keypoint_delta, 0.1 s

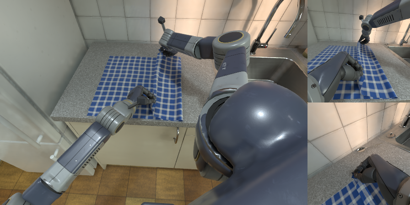R 54 501 805, -47 72 51, 82 14 56, 0, tips 16 41 125, 22 54 127, 2 47 126, -12 47 122, -28 49 109. L -5 497 424, 64 70 32, 20 24 -95, 0, tips 15 -41 125, 21 -52 126, 5 -52 126, -12 -47 122, -27 -49 109. Camera 574, 0 77 63, 100 0 0

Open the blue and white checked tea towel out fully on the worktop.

R489511501499497504500499503t504537479i497476489m503490494r500500500l500501500 L485513501502497499502497499t505463480i498521490m500512493r500499500l500500500
